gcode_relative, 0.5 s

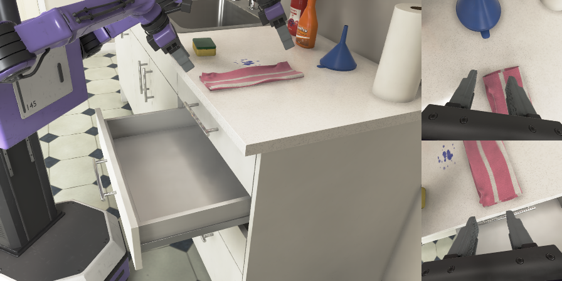R 476 168 981, 37 44 -82, 61 -78 -14, 49. L 692 416 996, 46 17 -87, 35 -94 0, 50. Camera 920 -715 1360, -32 78 -54, 92 40 3

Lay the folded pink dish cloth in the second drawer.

T1 G91 G1 X35.5 Y51.4 Z-22.0 A-4.8 B-1.6 C4.5 S48.7
T2 G91 G1 X-2.5 Y4.7 Z-23.7
